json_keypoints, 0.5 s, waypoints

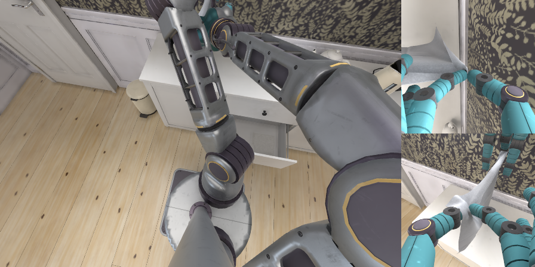R -173 738 1277, -43 79 -44, 88 48 0, 0, tips 0 -13 233, 37 124 232, 0 13 236, -37 124 232. L -177 1053 1317, 0 38 -93, -1 93 38, 0, tips 0 13 232, 37 -124 232, 0 -14 236, -37 -124 232. Camera -42 64 1739, -7 36 -93, 98 19 0
{"right": {"points": [-121.1, 643.3, 1329.3, -181.5, 733.3, 1276.9, -164.0, 742.8, 1276.9], "thumb": [0.0, -13.4, 232.5], "index": [36.8, 123.9, 232.5], "middle": [0.0, 13.1, 235.5], "ring": [-36.8, 124.2, 232.3]}, "left": {"points": [-176.9, 1008.3, 1427.9, -177.1, 1062.6, 1320.5, -176.8, 1044.1, 1313.0], "thumb": [0.0, 12.8, 232.1], "index": [36.8, -124.0, 231.9], "middle": [0.0, -13.9, 236.3], "ring": [-36.8, -124.0, 231.9]}}

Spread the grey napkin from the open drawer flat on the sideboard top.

{"right": {"points": [-121.2, 643.2, 1329.4, -181.7, 733.1, 1276.9, -164.1, 742.7, 1276.9], "thumb": [0.0, 2.1, 225.9], "index": [36.9, 123.8, 232.5], "middle": [0.0, -10.5, 224.9], "ring": [-36.9, 123.8, 232.5]}, "left": {"points": [-177.0, 1008.3, 1428.0, -177.1, 1062.8, 1320.6, -176.9, 1044.0, 1313.0], "thumb": [0.0, 0.1, 226.9], "middle": [0.0, 7.5, 227.0]}}
